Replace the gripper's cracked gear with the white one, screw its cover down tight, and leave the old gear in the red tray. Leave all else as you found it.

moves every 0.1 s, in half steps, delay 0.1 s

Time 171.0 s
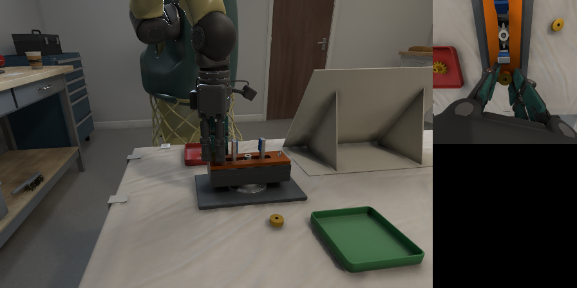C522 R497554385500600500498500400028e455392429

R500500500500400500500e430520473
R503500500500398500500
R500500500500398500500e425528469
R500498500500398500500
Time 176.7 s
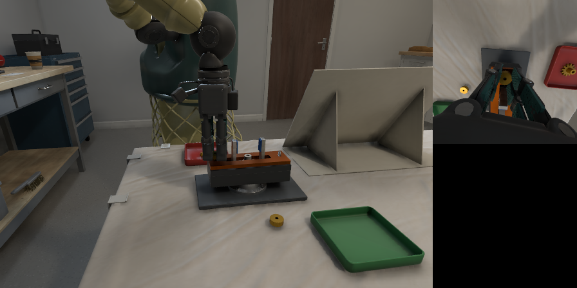C522 R497554385500600500518500598021e401427409

R500498500500604500500e525472507
R500498500501604502500e530468508
R500498500501602502500e534466510
R500498500500602500500e538464512
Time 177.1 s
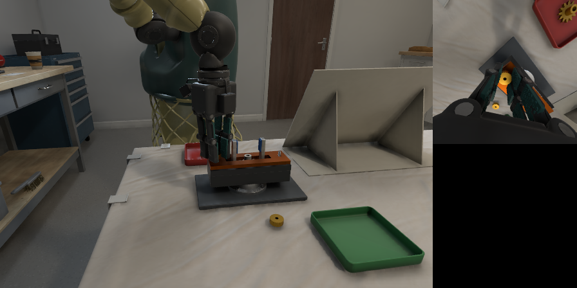C522 R497554385500600500583500556021e407420411

R500500500500604500500e541462513
R500500500501604502500e545462515
R500500500501602502500e550460516
R501500502498602501500e555458520
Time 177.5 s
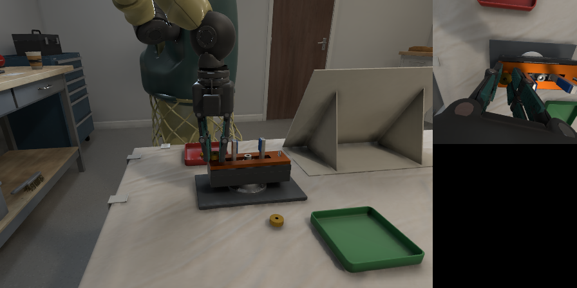C522 R497554385501600500598500480021e416412414

R501500502500604503500
R501500502501604502500e568460523
R501500502500602500500e568462523
R501500502498602501500
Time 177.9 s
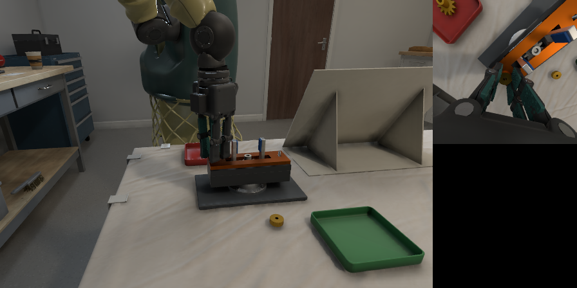C522 R497554385501600500554500416021e429403419

R501500502501604502500e576466528
R501500502501604502500e570474527
R500500503501594502500
R498500501501574502500e578478531
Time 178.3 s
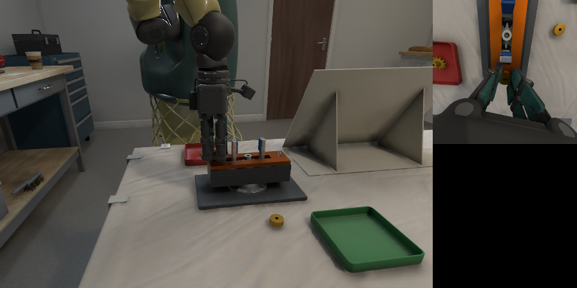C522 R497554385501600500471500404021e448394426

R498500501500550503500
R498500501500522503500e540492516
hold
hold
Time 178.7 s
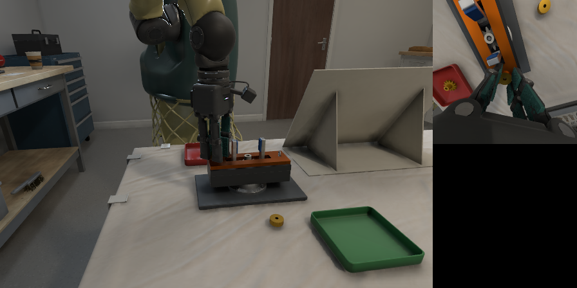C522 R497554385500600500450500413021e457392430

R498500501500500500514
R498500501500500500507
hold
hold
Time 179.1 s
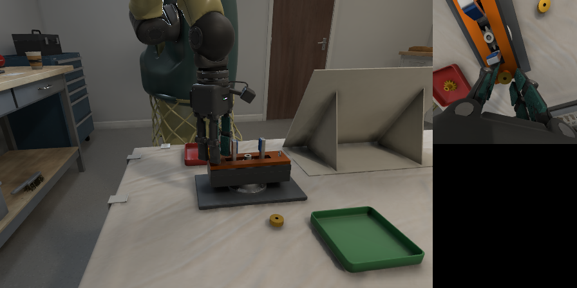C522 R496554385501600500450500414028e456392430

R501500502500496503500
R501498502500480500500e506498501
R501498502500460500500e504498502
R500500500500436500500e493502497
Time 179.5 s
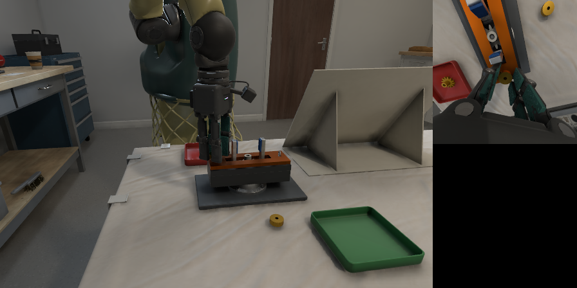C522 R496554385500600500464500407028e458392430

R500500500500418500500
R502500499500406500500e444514476
R500500500500400500500
R500500500500398500500e426524471
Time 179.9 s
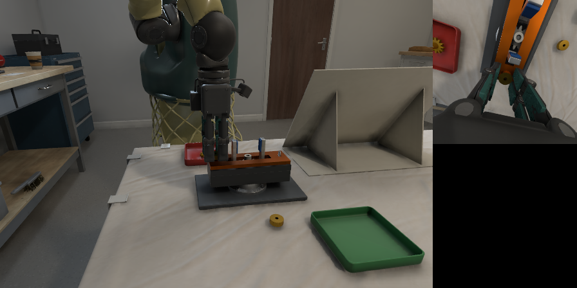C522 R496554385500600500532500405028e448394426

R500498500500398500500
R500498500500398500500e426532471
R500500500500398500500
R503500500500398500500e430540473
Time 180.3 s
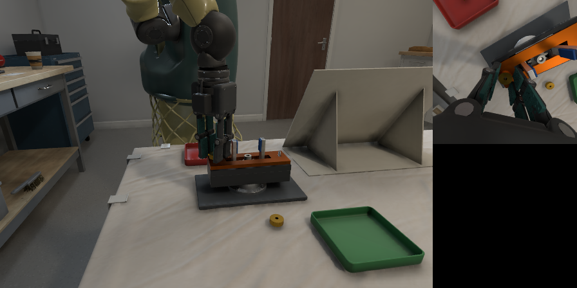C522 R496554385500600500590500457028e432401420

R503500500500398500500
R500500500500396500500e438544478
R501500502500398500500
R501500502500398500500e447542481
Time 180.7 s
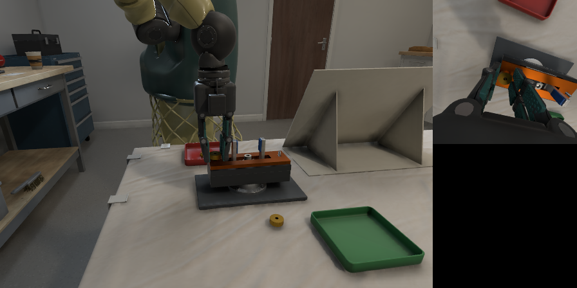C522 R496554385500600500594500534028e418410415

R501500502500396500500
R500500500500398500500e454540486
R500500500500398500500
R500500500500396500500e466536490
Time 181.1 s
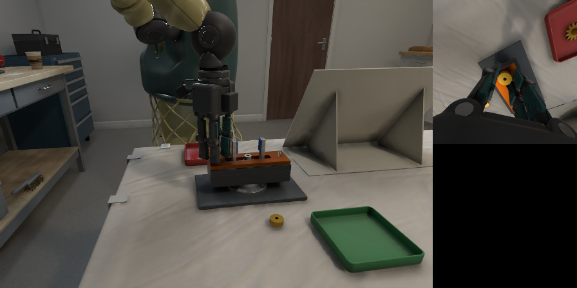C522 R496554385500600500542500591028e408419412

R501500502500396500500
R501500502500398500500e471534491
R502498499500398500500
R499500498500398500500e475530493
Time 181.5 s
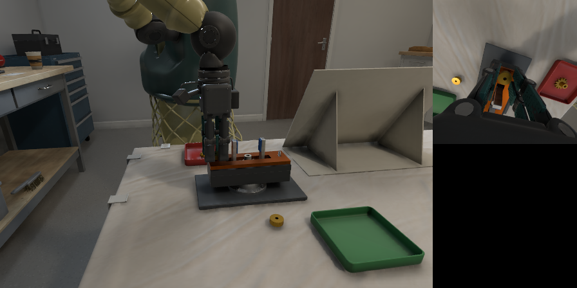C522 R496554384500600500465500594028e402426410

R500500500500398500500
R500500503500398500500e479528495
R500500503500396500500
R501500502500396500500e482524495
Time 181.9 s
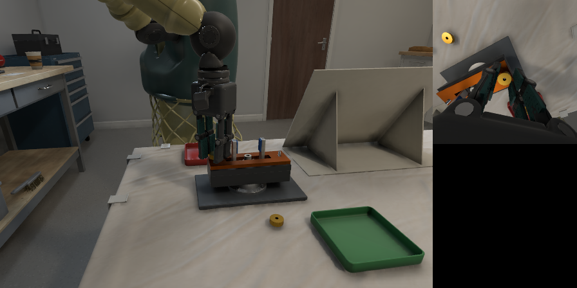C522 R496554385500600500413500549028e399430409

R503498500500396500500
R501500502500398500500e485522496
R501500502500398500500
R500498500500396500500e488520496
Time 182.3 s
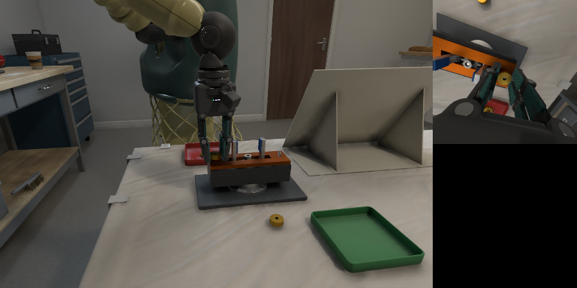C522 R496554385500600500407500463028e395436408

R500500500500396500500e483526497
R501500502500410500500e482532495
R501500502500434500500
R501500502500460500500
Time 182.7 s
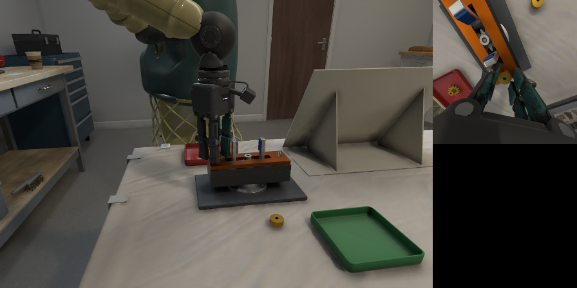C522 R496554385500600500450500413028e392441407

R503500500500484500500
hold
R500498500500500500500
hold
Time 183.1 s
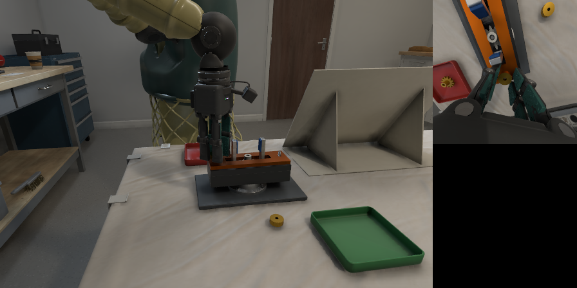C522 R497554385500600500457500410028e392441407

R501498502500500500485
R501500502
hold
hold
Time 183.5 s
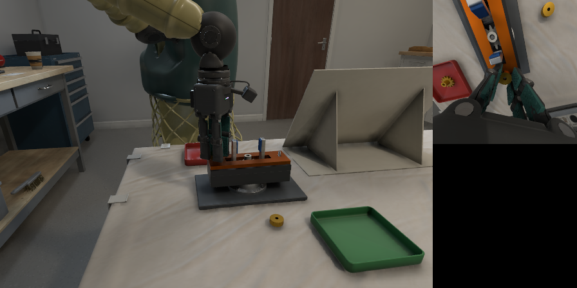C522 R497554385500600500457500410021e392441407

hold
R500500500500514500500
R500500500500536500500e498500501
R500500500500560500500
R500500500500582500500e506490501
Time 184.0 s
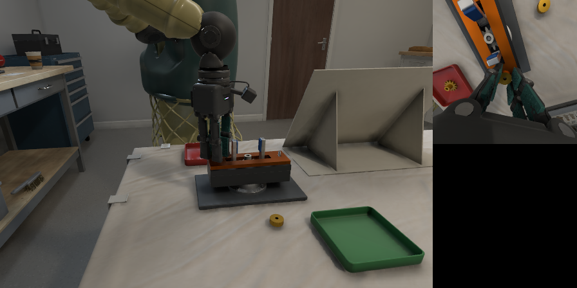C522 R497554385500600500440500420021e392441407

R500500500500596500500
R500500500500598500500e508486501
R500500500500600500500
R500500500500602500500e510486503
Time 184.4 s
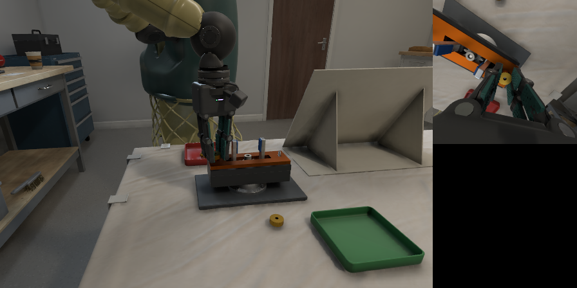C522 R497554385500600500402500479021e394437407

R500500500500602500500
R500500500500602500500e510482503
R500500500501604502500
R498500501501604502500e514480502
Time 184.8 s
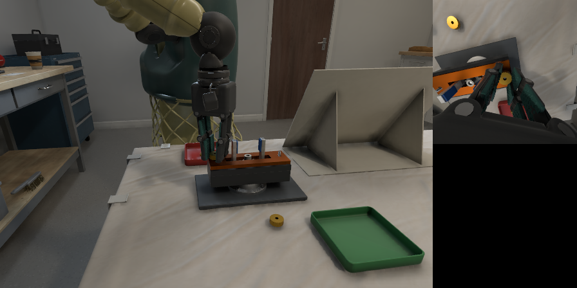C522 R497554385500600500416500555021e397433408

R500500500500604500500
R500500500498604501500e518478505
R500500500500602503500
R500500500501602502500e521476505
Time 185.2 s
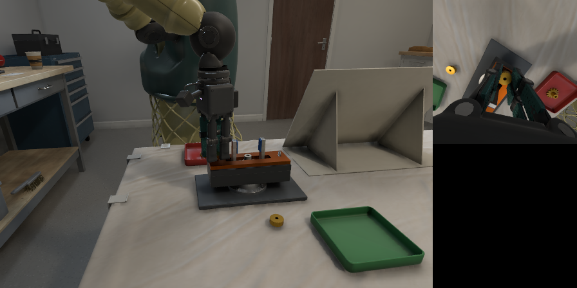C522 R497554385501600500471500596021e399430409

R500500500500604500500
R500500500500604500500e525472507
R500500500500602500500
R500500500501604502500e529470507
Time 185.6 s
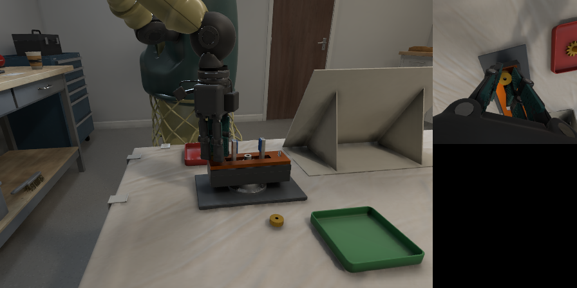C522 R497554385500600500548500588021e404424410

R500500500501604502500
R500500500500604500500e537466511
R500500500500602500500
R500500500500602500500e544462513
